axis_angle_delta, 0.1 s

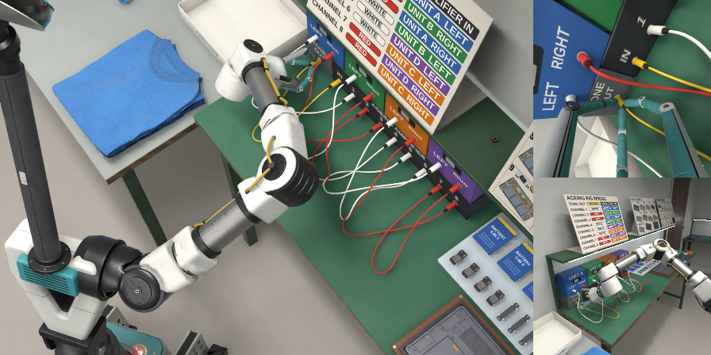R 823 -334 36, 71 -36 -61, -45 43 -78, 11, tips 0 -15 200, 9 5 199, -8 5 199. Base. Camera -341 -785 1829, 41 22 -89, 33 -94 -9

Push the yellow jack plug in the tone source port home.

position: 0.0 0.0 0.0; gripper: 1.3; thumb: 0.0 -0.9 0.0; index: -1.8 -1.0 -0.8; middle: 1.4 -0.8 -0.7
base: 0.0 0.0 0.0
